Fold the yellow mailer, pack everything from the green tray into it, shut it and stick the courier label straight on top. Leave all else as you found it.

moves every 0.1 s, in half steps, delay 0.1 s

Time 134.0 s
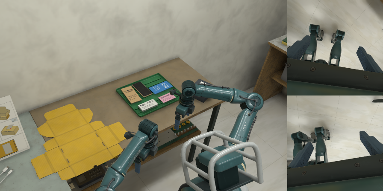C541 R563770512500600500552500585110e637725506 L518768446500600500552500585110e482741387

hold
R500496500 L500496500
R500486500e500486500 L500486500e500486500
R500470500e500470500 L500470500e500470500
R500456500e500458500 L500458500e500458500
R500448500e500452498 L500448500e502452502
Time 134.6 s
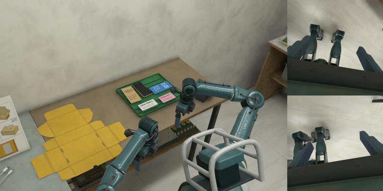C541 R563764512500600500552500585110e637720505 L518762446500600500552500585110e482736387

R500450500e500452498 L500448500e502452502
R500454500e500456498 L500454500e502454500
R500460500e500460500 L500460500e500460500
R500462500e500460502 L500462500e498462500
R500458500e500456500 L500458500e500458500
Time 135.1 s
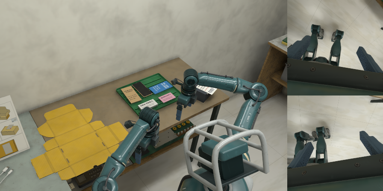C541 R563751512500600500552500585110e637708505 L518749446500600500552500585110e483724387

R500460500e500458500 L500460500e500458500
R500460500e500460500 L500460500e500458500
R500460500e500460500 L500460500e500460500
R500464500e500462502 L500464500e498462500
R500474500e503468504 L500476500e496470499
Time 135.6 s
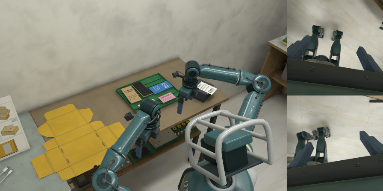C541 R563740512500600500552500585110e637697505 L518738446500600500552500585110e483713387

L500490500
hold
R500500500
hold
hold
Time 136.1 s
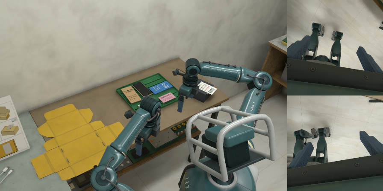C541 R564739512500600500552500585110e637695506 L518737446500600500552500585110e482711387

hold
B506501496
B518502490
B531504483
B543505478
B552506473
